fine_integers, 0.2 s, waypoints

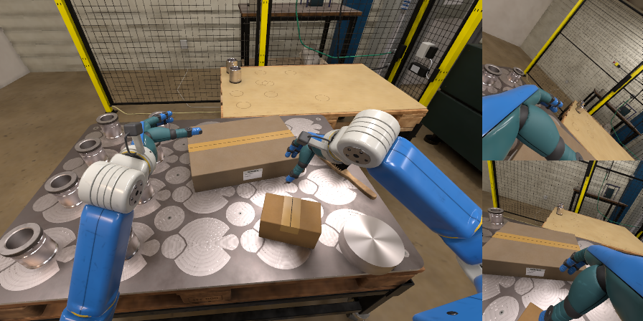R 524 -168 801, 10 41 -91, 96 -26 -1, 76, tips 16 5 126, 23 92 125, 4 101 124. L 586 94 902, 65 -75 -13, -74 -66 9, 96, tips 15 12 123, 21 -106 124, 4 -106 125. Base. Head -5 42. Camera 136 -8 1182, 74 -6 -67, -9 -100 0
52383,-16822,80140,-22523,-17152,-4843,7646,1567,529,12647,2316,9203,12499,383,10147,12434,58615,9441,90214,18491,-7441,15661,9600,1516,1195,12311,2122,-10563,12425,409,-10616,12530,0,0,0,-865,7321

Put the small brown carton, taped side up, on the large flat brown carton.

50073,-18206,76677,-22475,-17214,-4891,9600,1426,-3138,11146,2114,12539,11060,397,12551,11183,58610,9434,90209,18482,-7436,15673,9600,1515,1193,12311,2122,-10561,12426,409,-10614,12531,97,15,0,-867,7321
